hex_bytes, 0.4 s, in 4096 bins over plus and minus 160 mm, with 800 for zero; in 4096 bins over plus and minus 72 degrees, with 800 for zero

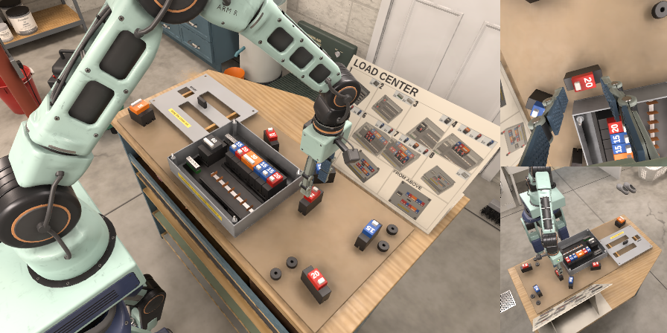R 154 659 526, -1 100 0, -72 -1 -69, 54. Base. Camera 774, -1 75 66, 100 1 0

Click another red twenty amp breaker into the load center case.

81180B90B8008008009B3800800800
